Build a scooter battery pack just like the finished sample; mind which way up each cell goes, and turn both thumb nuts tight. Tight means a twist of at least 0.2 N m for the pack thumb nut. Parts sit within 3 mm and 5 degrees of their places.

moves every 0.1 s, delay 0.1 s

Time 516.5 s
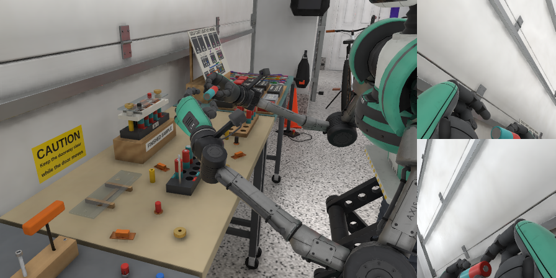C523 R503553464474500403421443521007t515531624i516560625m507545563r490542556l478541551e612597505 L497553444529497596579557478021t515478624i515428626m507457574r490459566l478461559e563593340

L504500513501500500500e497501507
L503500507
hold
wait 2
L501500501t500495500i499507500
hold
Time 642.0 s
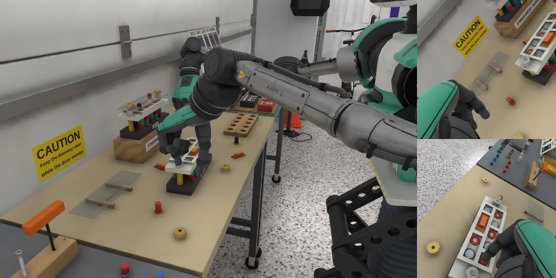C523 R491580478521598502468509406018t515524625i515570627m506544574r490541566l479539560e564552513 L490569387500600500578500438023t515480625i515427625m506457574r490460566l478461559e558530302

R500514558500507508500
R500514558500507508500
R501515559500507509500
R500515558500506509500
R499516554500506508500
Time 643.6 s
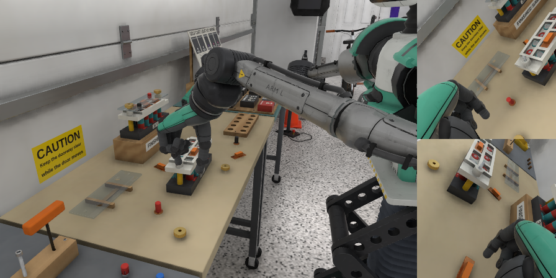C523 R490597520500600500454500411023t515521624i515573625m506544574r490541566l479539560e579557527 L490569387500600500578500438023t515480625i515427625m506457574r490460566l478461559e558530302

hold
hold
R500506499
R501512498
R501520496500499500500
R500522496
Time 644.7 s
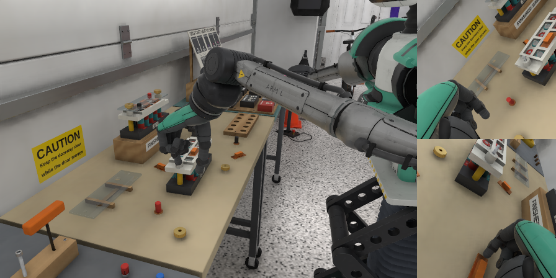C523 R490608518500600500455500411023t515521624i515573625m506544574r490541566l479539560e579561525 L490569387500600500578500438023t515480625i515427625m506457574r490460566l478461559e558530302

hold
Rt500506500i500496500
R501500501
hold
Rt500505500i500496500
Ri500501500
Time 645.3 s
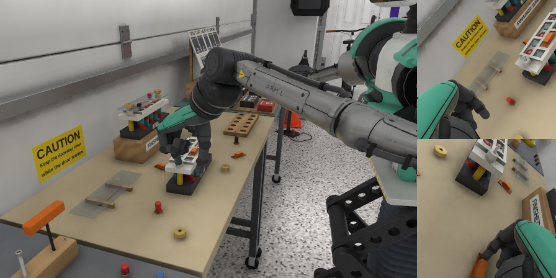C523 R490608518500600500455500411017t515526625i515570625m506544574r490541566l479539560e579561525 L490569387500600500578500438023t515480625i515427625m506457574r490460566l478461559e558530302

Rt500505500
Rt500502499i500498499
Rt500506498i500492499m500500498r500500498l500500498
Rt501509497i501487498m500500497r500500497
R500499500t501510497i501489498m500500497l501500497
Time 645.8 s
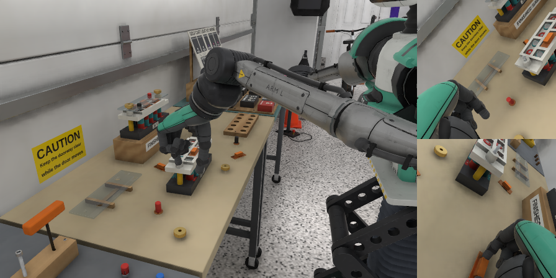C523 R490608518500600500455500411012t515529624i515568625m506544572r490541564l479539558e579561525 L490569387500600500578500438023t515480625i515427625m506457574r490460566l478461559e558530302

R500490500t501511497m500500497r500500497
R500478499500500499500i501490497m500500497r500500497l501501497e500490505
R500462494m500500497
R500454487500499498500m500500497r500500497l500500498
R500458471500497496500m500500497l500500498
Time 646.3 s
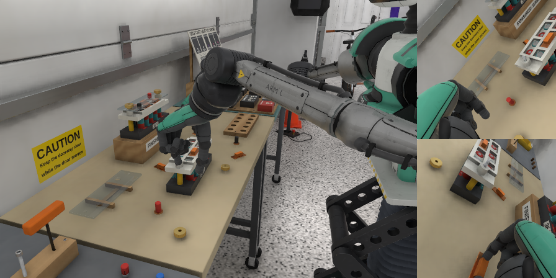C523 R490598517501600500455501411011t515530624i515568625m507544568r490541561l479540555e579558527 L490569387500600500578500438023t515480625i515427625m506457574r490460566l478461559e558530302

R500468455500495493500m500500497r500501497l500500498
R501478446500494491500
R501480444500494491500m500501498r499501498l500501498
R501481445500494491500
R501481445500494492500
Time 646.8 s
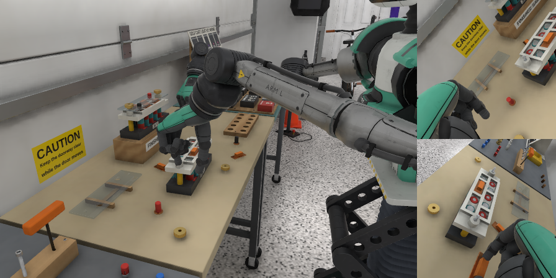C523 R491584494513599501464506407011t515530624i515568625m507544564r490541557l479541552e572554522 L490569387500600500578500438023t515480625i515427625m506457574r490460566l478461559e558530302

R500480445500494492500m500501499r500501499l500501499e477489476
R501482445500494492500e477488474
R501492448500495492500e480492473
R501504454499496493500
R501516471499497495500
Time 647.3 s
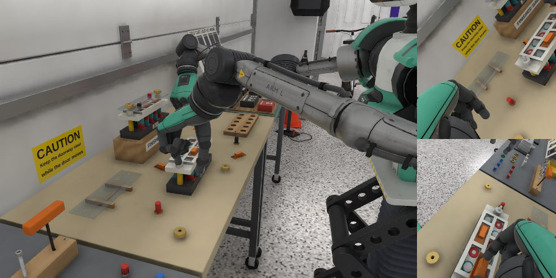C523 R492577467526596504474511404012t515530624i515568625m507545563r490542556l478542551e561550510 L490569387500600500578500438023t515480625i515427625m506457574r490460566l478461559e558530302

R501522489
R501517500500500500500
hold
hold
hold
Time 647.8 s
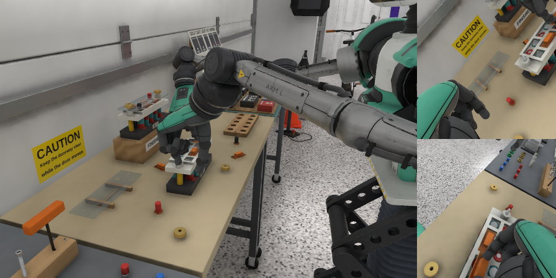C523 R492584462529596504476511404012t515530624i515568625m507545563r490542556l478542551e559552505 L490569387500600500578500438023t515480625i515427625m506457574r490460566l478461559e558530302

R502505500500499499500
R503509501
R503510501500499499500
R501506501t500510497i502489498r500501499
R498504499
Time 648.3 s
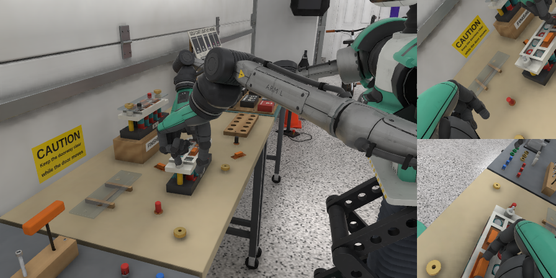C523 R493587463530595504477511403012t515530624i515568625m507545563r490542556l478542551e560553505 L490569387500600500578500438023t515480625i515427625m506457574r490460566l478461559e558530302

R496502497
R497501497
R499502499500500501500
R502502500499500508500
R505502501498500516500
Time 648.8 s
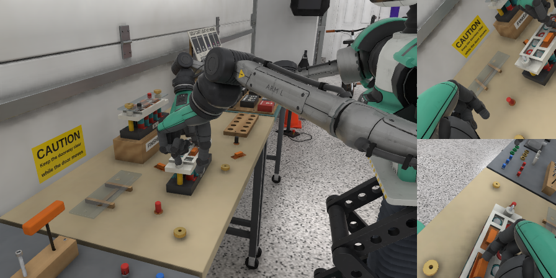C523 R492588462527596504477510403013t515528624i516566625m507545563r490543555l478542551e560554506 L490569387500600500578500438023t515480625i515427625m506457574r490460566l478461559e558530302

R508502502497500520500
R508502502497500520500
R505502501498500513500
hold
hold
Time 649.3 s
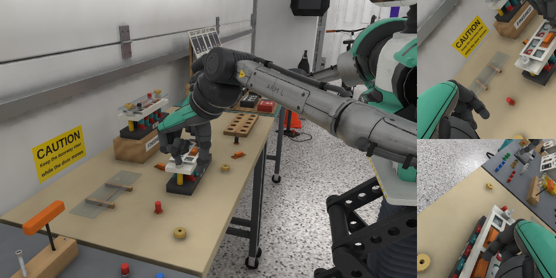C523 R494589462501600501476501403013t514529624i515567625m507545563r490543555l478542551e570562515 L490569387500600500578500438023t515480625i515427625m506457574r490460566l478461559e558530302

R500500500
hold
Rt501506499i501495499 L499497503
Rt500499500i500499500 L497493508
R500499500i500501500 L493495521
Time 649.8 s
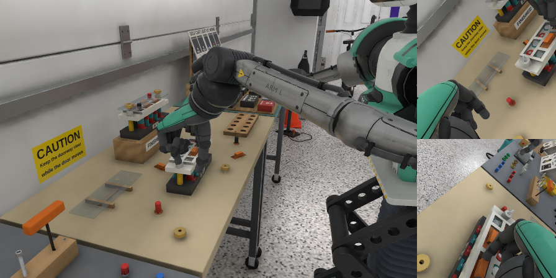C523 R494589462502600500476501403013t514528624i516567625m507545563r490543555l478542551e570562516 L490569387500600500578500438023t515480625i515427625m506457574r490460566l478461559e557530303

R500498500t500498500i500502500 L488504537
R501493500t500498500i500502500 L484512549e458501532
R501485501500501500500t500498500i500503500 L482515553
R508485506500505500500t500496500i500503500m500499502r500499502l500499501e507495512 L482514553500499501500
R519493514500511501500m500498506r500498504l500498504 L483514553
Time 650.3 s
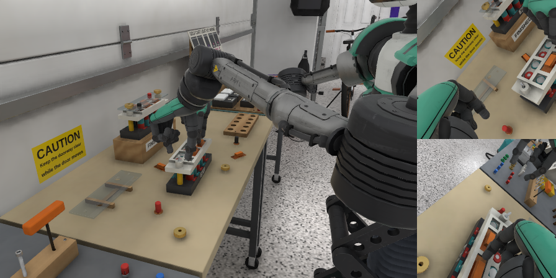C523 R494585462502600500475501403018t514525624i515570625m507545563r490543556l478542551e570561516 L483572408501600500578499438023t515480625i515427625m506457574r490460566l478461559e541531314

R528503520500516501500t501497500i500502500m500498507r500498507l500499503 L483514554
R531507523500519500500t501498500m500499507r500500505l501499505 L483514554
R531508523500520500500m500500505r500499503 L483515554e475504549
R531509522500519500500m500500504r500500502l500500503 L482515553
R531509522500519500500r500500502l500500502 L482514553
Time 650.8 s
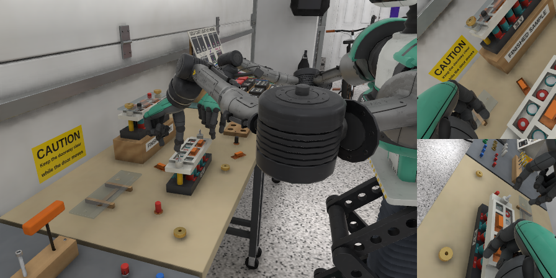C523 R507587473500600501448501415022t515521624i515573625m507543572r490541562l479540556e586563529 L474580434501600500579499438023t515480625i515427625m506457574r490460566l478461559e526534337

R531509522500519500500r500500502 L482514553
R531508522500519500500r500500502l500500501 L484518550
R530508522500518500500l500500501 L485525544
R524512517500515500500r500499501 L489530531
R514518509500509500500 L494530515e501510518
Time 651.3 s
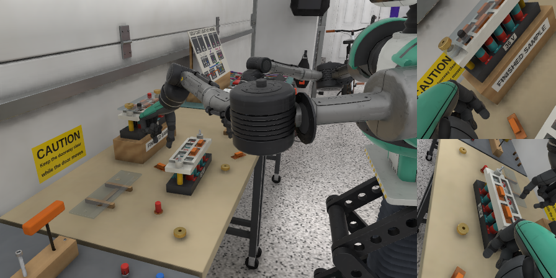C523 R523591484500600501423500436022t515521624i515573625m507543574r490541565l478540558e610559540 L466589458501600500579499438023t515480625i515427625m506457574r490460566l478461559e520538363

R505517503 L498523503
R501510500l501499501 L499512498
hold
hold
hold
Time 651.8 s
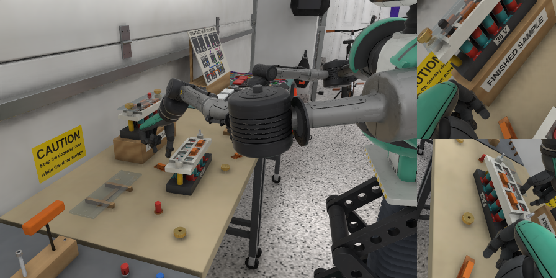C523 R525597485500600500420500440022t515521624i515573625m507543574r490540566l479539560e616557542 L465597460500600500579500438023t515480625i515427625m506457574r490460566l478461559e520541368

L499505501
L497512502
L496520503
L497523504500501500500
L498521503
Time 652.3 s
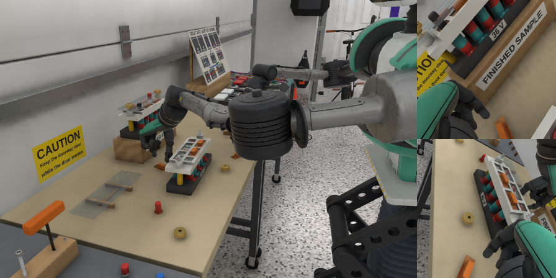C523 R525597485500600500420500440022t515521624i515573625m507543574r490540566l479539560e616557542 L464602461500600500579500438023t515480625i515427625m506457574r490460566l478461559e520543369

L499515502
L499508500
hold
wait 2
L501500499t500494500i500504500
L502500499
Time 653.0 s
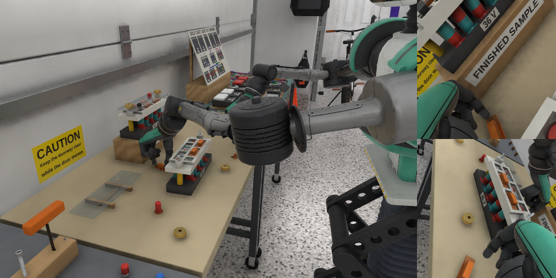C523 R525597485500600500420500440022t515521624i515573625m507543574r490540566l479539560e616557542 L463608462500600500578500438023t515480625i515427625m506457574r490460566l478461559e521547372

Li500504500
Lt500495500i500504500
Lt500495500i500504500
L500500500t500495500i500504500
Lt500498500i500501500
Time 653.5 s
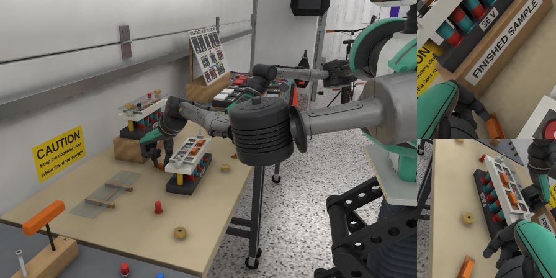C523 R525597485500600500420500440022t515521624i515573625m507543574r490540566l479539560e616557542 L464608462500600500578500438014t515472625i515431625m506457574r490460566l478461559e521547371

Lt501495498i501506498m500500499r500500499l501500499
Lt501490497i501510497m500500497r500500497l501500497
L500499500t501489496i501511497
L500490500t501489497m500500497r500500497
L500479499500501500500m500500497r500500497l501500498
L502470496500506499500m500500497l501499498
L505468493500511497500m500500497r500500497l500499498e497485488
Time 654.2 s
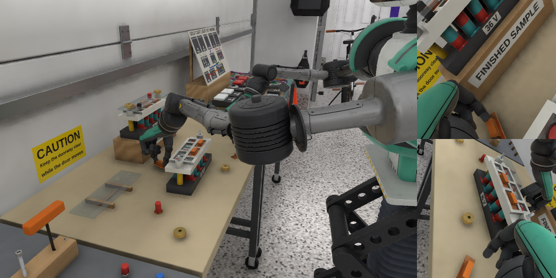C523 R525597485500600500420500440022t515521624i515573625m507543574r490540566l479539560e616557542 L464604462500600500578500437011t515471624i515433625m506457570r490460562l479461556e521545370

L507474491500516495500m500500497r500500497l500500498e498488487
L508480490499518495500
L509485489499519494500m500500497r500499497l500499498
L508484489500519494500
L508485489500520494500
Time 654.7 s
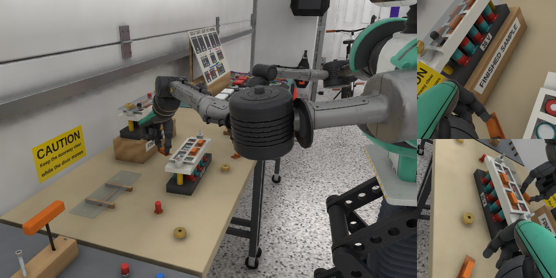C523 R525597485500600500420500440022t515521624i515573625m507543574r490540566l479539560e616558542 L468593457506600498559495420011t515471624i515433625m506457566r490460558l479460553e520541365

L509485489500520495500m500499498r499499499l500499499
L509485490500519495500
L509484490499519494500
L509484490499520494500m500499500r500498499
L509484490500520494500
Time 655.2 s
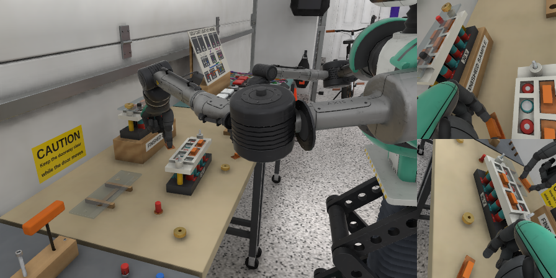C523 R525597485500600500420500440022t515521624i515573625m507543574r490540566l479539560e616557542 L472585452514599495529491405012t515471624i515433625m506456563r490459556l478458551e520540364

L508485490500519494500
L509485490499519494500
L509485490499519495500
L509486490499519495500
L508497490499518495500
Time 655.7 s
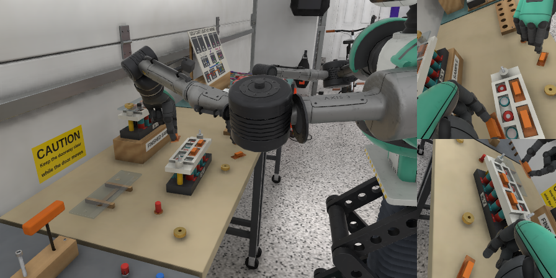C523 R525597485500600500420500440022t515521624i515573625m507543574r490540566l479539560e616557542 L477577447521597488495489401012t515471624i515433625m506455563r490457556l478458551e520538369

L507508492500516495500
L505520494500510497500e500505507
L503523498
L501517498
hold
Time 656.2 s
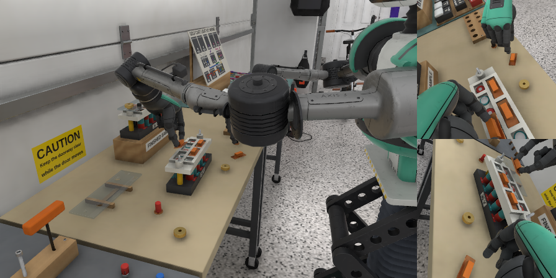C523 R525597485500600500420500440022t515521624i515573625m507543574r490540566l479539560e616558542 L480582443523596483472490404012t515471624i515433625m506455563r490457556l478458551e520539374

hold
Lt500490498i502511498
hold
R500503499 L499502500499500499500
R499508498500499500500 L498507499498500499500
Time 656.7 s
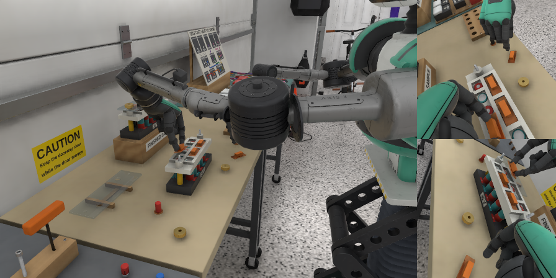C523 R525597485500600500420500440022t515521624i515573625m507543574r490540566l479539560e616558542 L480584443523596483473490404012t515471624i516433625m506455563r490457556l478458551e520540373

R498515497499498500500 L498509498498500499500
R498521497499497500500 L499508499
R498523497 L499505501
R499519498 L499502503
R500512499500499500500 L498501503
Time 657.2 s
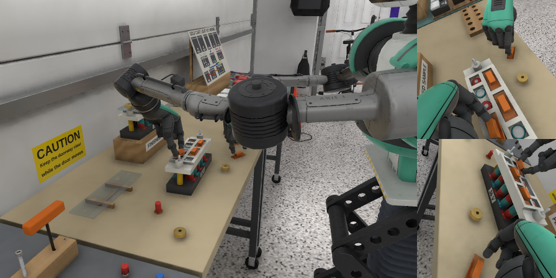C523 R524606484500600499422500437022t515521624i515573625m507543574r490540566l479539560e615561540 L479587443525595481473488405012t514471624i516433625m506455563r490457556l478458551e520540376

L499501502
L501502500503500503500
L503503497507500510500
L504503495511500515500
L506502494513500517500
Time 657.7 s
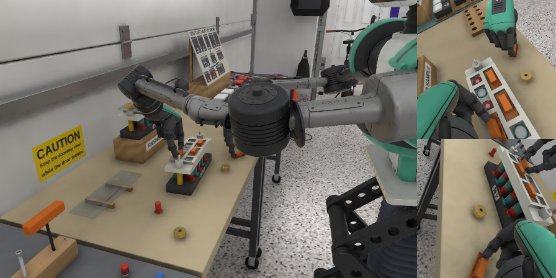C523 R524608484500600499423500437022t515521624i515573625m507543574r490540566l479539560e616562540 L479588443516598486473491404013t515472625i516433625m506455563r490457556l478458551e520542372

L505502495511500513500
L503502497506500507500
hold
hold
hold
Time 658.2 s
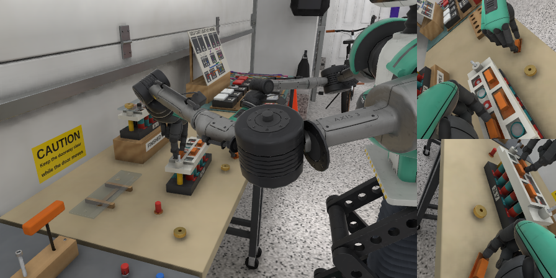C523 R524608484500600499423500437022t515521624i515573625m507543574r490540566l479539560e616562540 L480589442501600499474499403013t514472625i516433625m506455563r490457556l478458551e522546356

L500500500t501491498i501507498
Lt500497499i500502499
L500499500t500501500i500499500
L500497500t500502500i500499500e499495500
L500490500t500502500i500499500
L500482500t500502500i500498500
L500479500t500506500i500495500m500501502r500501501l500501501
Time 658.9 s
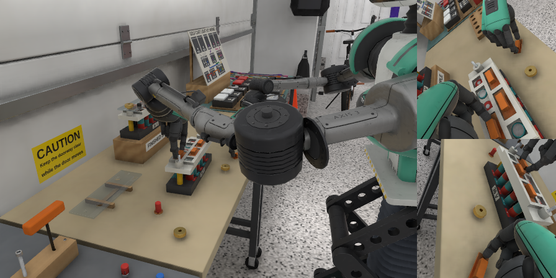C523 R524608484500600499423500437022t515521624i515573625m507543574r490540566l479539560e616562540 L480588442501600498474499403016t514474625i515431625m506455563r490457556l478458551e521545356

L500480500i500497500m500501505r500501502l500502504
L501488500i500498500m500502507r500502506l500501503
Lm500501507r500501504l501501506
L500499500m500500506r500503504
Lt501500500r500502503l501501504
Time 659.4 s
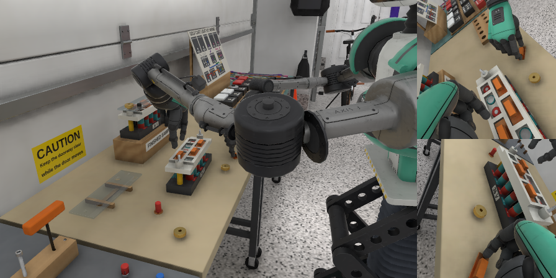C523 R524608484500600499423500437022t515521624i515573625m507543574r490540566l479539560e616562540 L480580442501600498474499403022t514479625i515428625m506457571r490459561l478460556e521542356

L500499500r500501503l500500502
R500500500t500504500i500495500 L500497498500499500500t501494500i500504500m500500501r500499504
R499501500 L499492495500497500500t500494500m500500501l500500501
Ri500495500 L498493490500492500500
Rt500503500i500495500 L496499483500486500500t500497500i500504500
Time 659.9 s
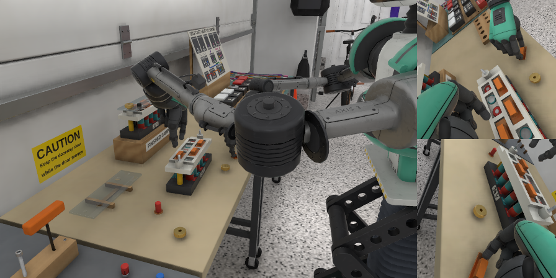C523 R524608484500600499423500437018t515524624i515570625m507543574r490540566l479539560e615562540 L480579441502600498476499403017t515475625i516430625m506457574r490460566l478461559e521542355

Rt500503500i500495500 L495507477500481500500t500497499r500500499
Ri500495500 L494509474500480501500t500499500i499501500r500500499e510500466
Rt500499500i500498499 L494509475500480501500t500498500i500501500
Rt500504499i500494498m500500499l500500499 L494509476501480501500t500494499i500505499m500500499r500500499l500500499
Rt501509498i501491497m500500497r500500497l500500498 L495510476501479500500t500499500i500502500m500500501r500500501l501500500
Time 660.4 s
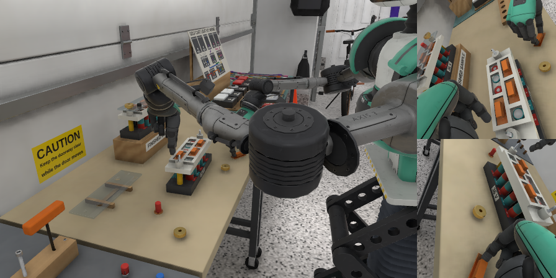C523 R524608483500600499423500437014t515526624i515566626m507543574r490540566l479539560e615562540 L477581431501600499505499400012t515472624i515433625m506456574r490460566l478461560e525542341

Rt501512497i501489497l501500497 L494509475500479500500t500502500i499500500r500500501
R500495500m500500497r500500497 L494508475500480500500m500500501
R500485500m500500497r500500497l501501497 L494508475500480500500
R498471498m500500497r500500497 L494509475500480500500
R494458496500498499500m500500497r500500497l500500498 L494509475500480501500
